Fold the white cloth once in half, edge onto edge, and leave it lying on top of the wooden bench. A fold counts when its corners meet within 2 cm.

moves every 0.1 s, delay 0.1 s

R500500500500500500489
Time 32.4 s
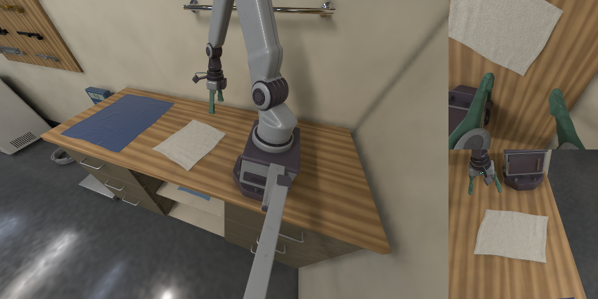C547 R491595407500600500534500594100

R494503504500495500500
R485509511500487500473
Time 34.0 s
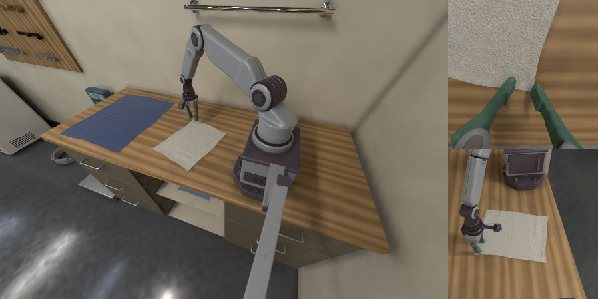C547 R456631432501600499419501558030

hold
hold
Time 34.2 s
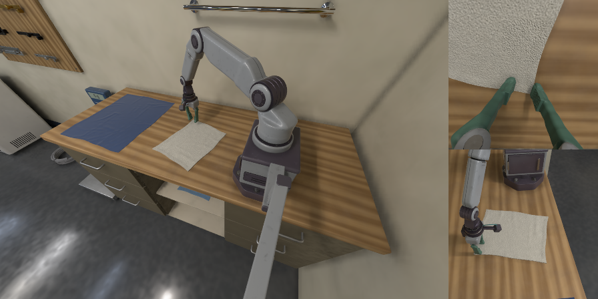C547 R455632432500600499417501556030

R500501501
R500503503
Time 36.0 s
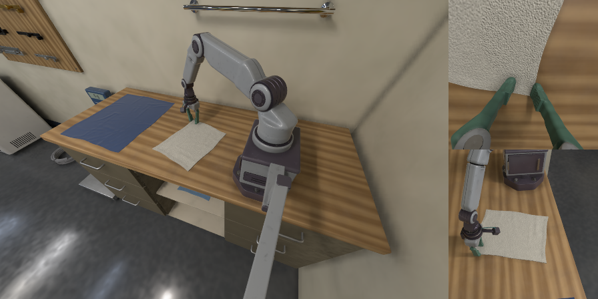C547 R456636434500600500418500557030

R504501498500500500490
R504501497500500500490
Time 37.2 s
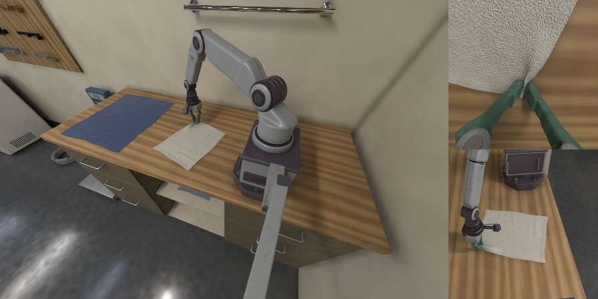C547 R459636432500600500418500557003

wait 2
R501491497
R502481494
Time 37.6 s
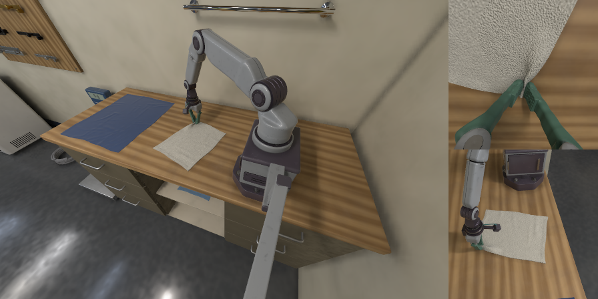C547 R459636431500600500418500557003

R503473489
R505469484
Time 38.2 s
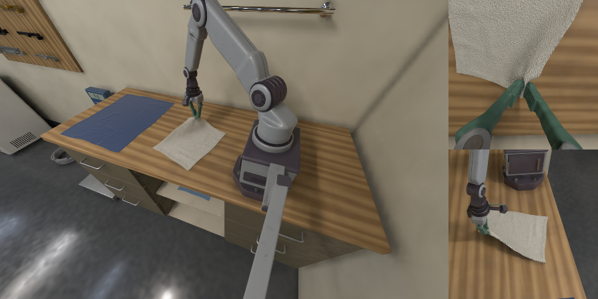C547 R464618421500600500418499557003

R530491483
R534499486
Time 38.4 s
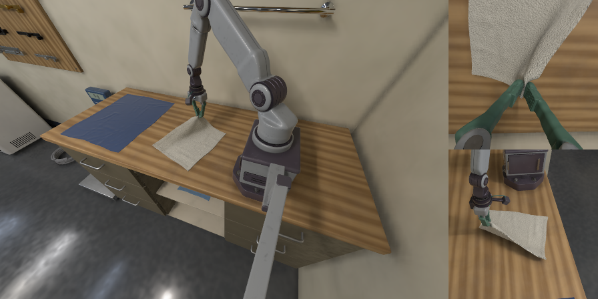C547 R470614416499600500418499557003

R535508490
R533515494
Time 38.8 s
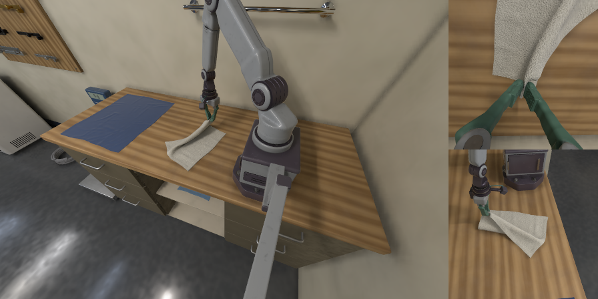C547 R485619412499600500418500557003

R519527498
R513524499
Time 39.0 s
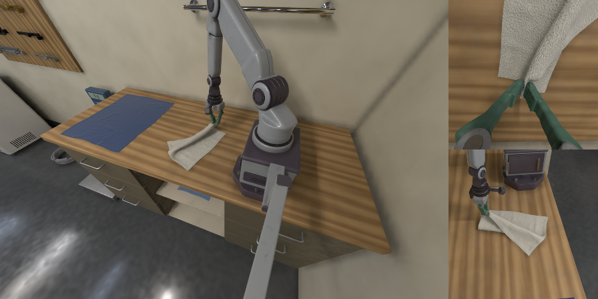C547 R490625411500600500418500557003

R506514499
hold
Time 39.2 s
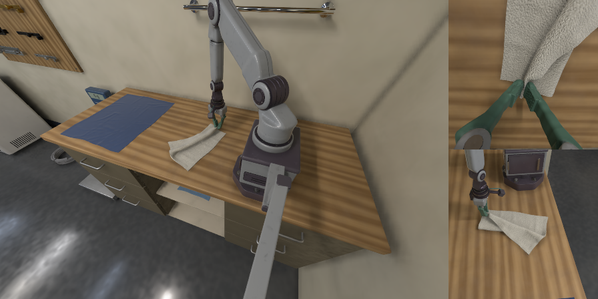C547 R492630411500600499418500557003

hold
hold
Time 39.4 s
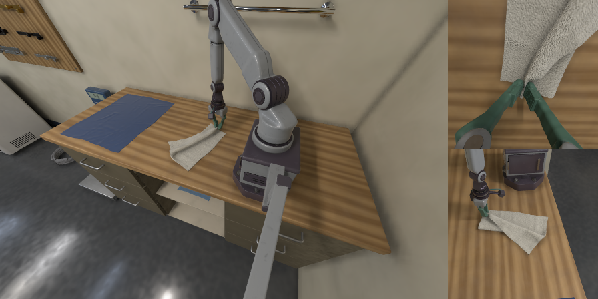C547 R492630411500600500418500557003

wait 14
R501507499
R501512499500499500512
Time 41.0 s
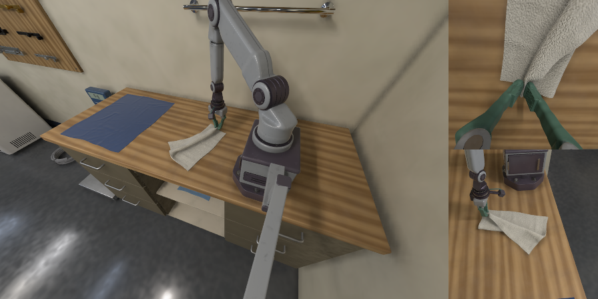C547 R492630411500600500418500557003

R502508499
R503502498500500500523
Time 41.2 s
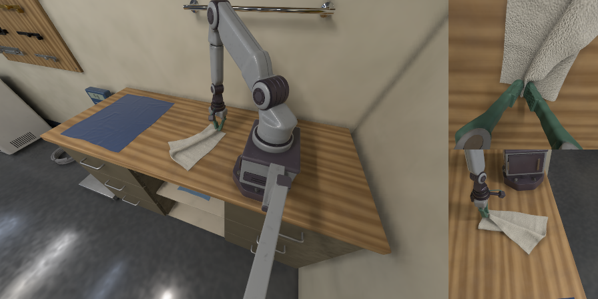C547 R493633411500600500418500557007

R505498496500500500500
R508496495
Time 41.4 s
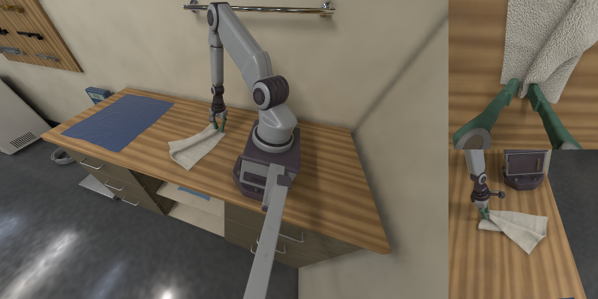C547 R493633410500600500418500557025

R512495492
R516495490
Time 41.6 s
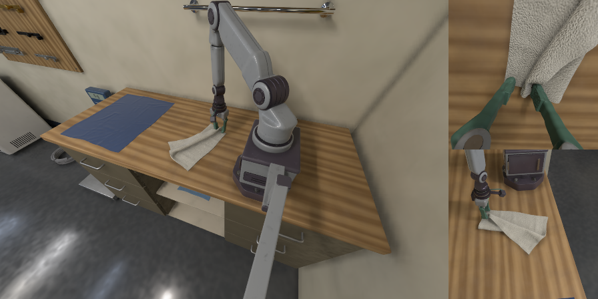C547 R495632409500600500417500556030

R518493488
R515490488
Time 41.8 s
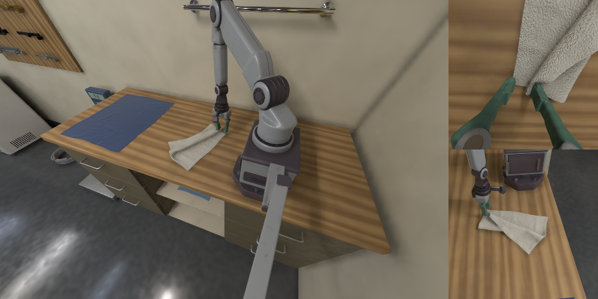C547 R498631407500600500417500556030

R502484487500503500500
R486478486500507500500
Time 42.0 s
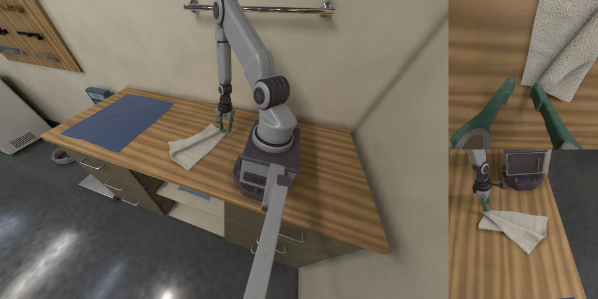C547 R502629404500600500418500557030

R471480485500510500500
R461485486499511500500
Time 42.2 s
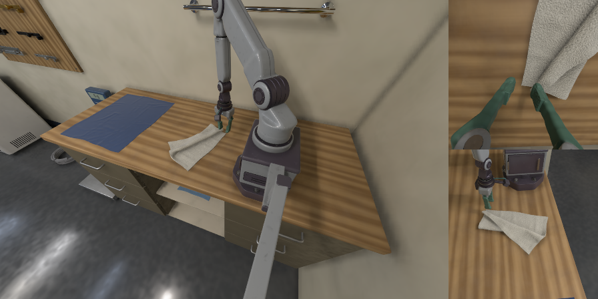C547 R499624401500600500421500561030

R456489487499511500500
R454492488500511500500
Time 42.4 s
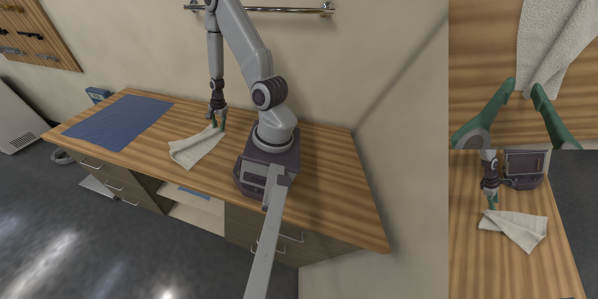C547 R490621398500600500426500567030

R452495489500511500500
R451498489500511500500
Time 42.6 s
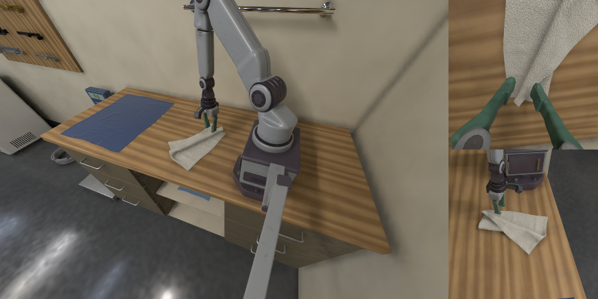C547 R481619395500600500432500573030

R452500489499511501500
R453501490499511501500
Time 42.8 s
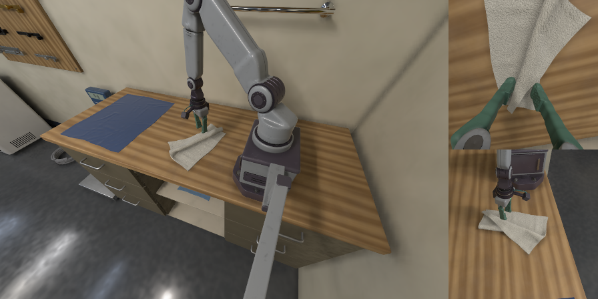C547 R470618393501600501438500579030

R453503490499512501500
R453505490500511501500
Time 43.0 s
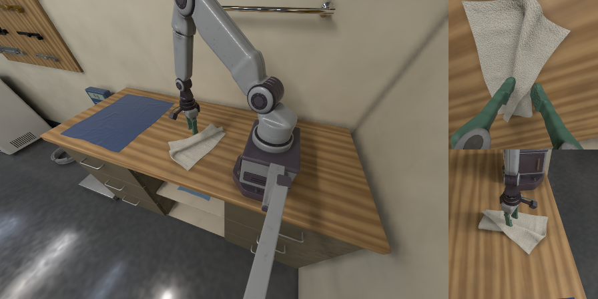C547 R459618391501600500445500584030

R453506491500511501500
R455508492500511501500
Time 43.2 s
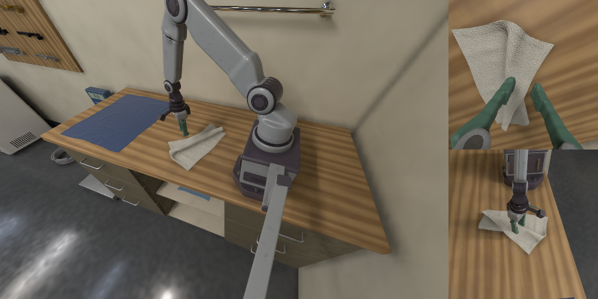C547 R449619389501600500453500588030

R464511494500509500500
R476513496500506500500
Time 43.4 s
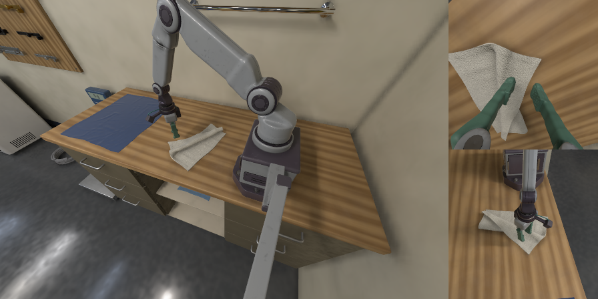C547 R439621387501600500461500592030

R488509498500503501500
hold
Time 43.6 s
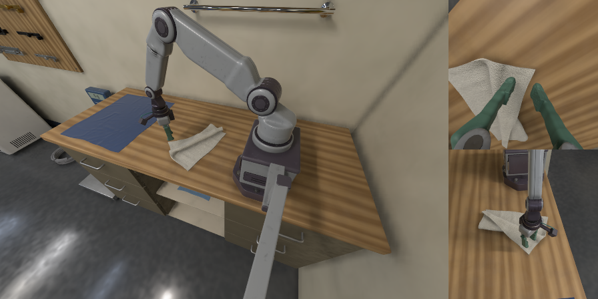C547 R433624386501600500465500594030

hold
hold
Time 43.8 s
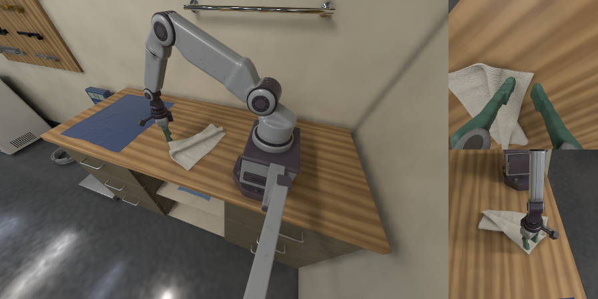C547 R432625386501600500466500594030

hold
hold
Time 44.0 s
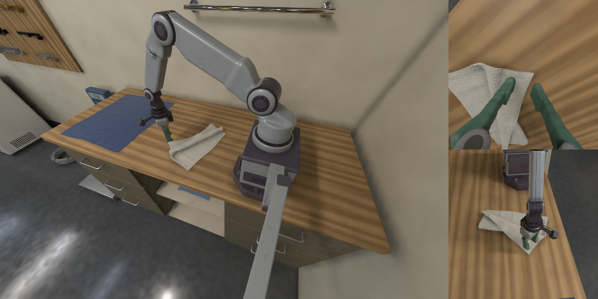C547 R432625386500600500466500594030

R500506500
R500516500
R501522500
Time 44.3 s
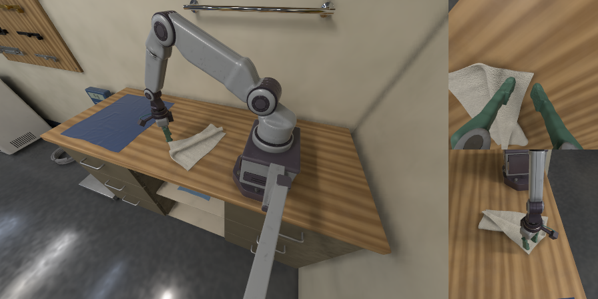C547 R432626386500600500466500594030

R501522501
R500517501
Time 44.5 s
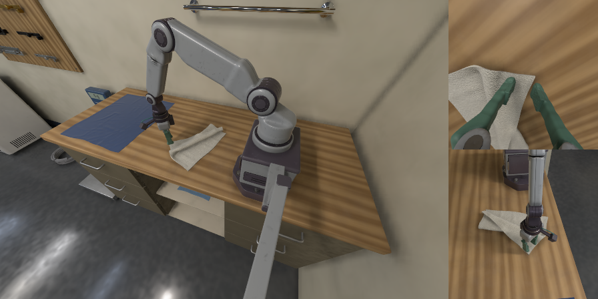C547 R433630386500600500466500594030

R500511500
R500507500
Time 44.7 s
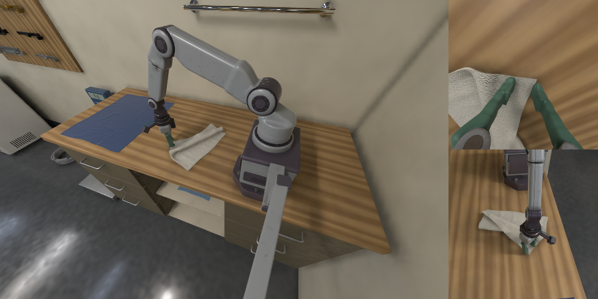C547 R433635387500600500466500594030

R500504500
R500503499500500500492
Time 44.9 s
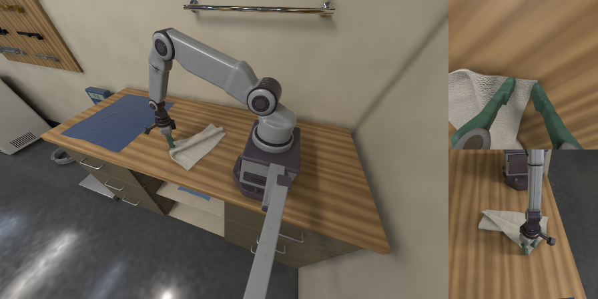C547 R433636387500600500466500594030

R501502497
R502502495500500500490
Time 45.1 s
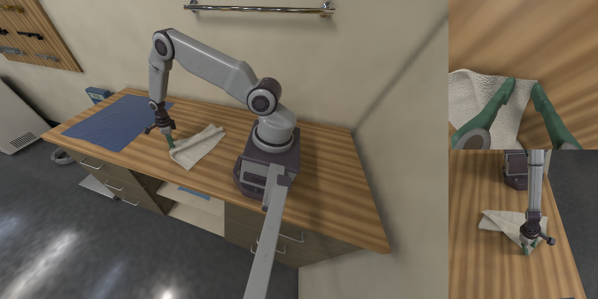C547 R433636386500600500466500594028

R502502495500500500493
R502502495500500500491
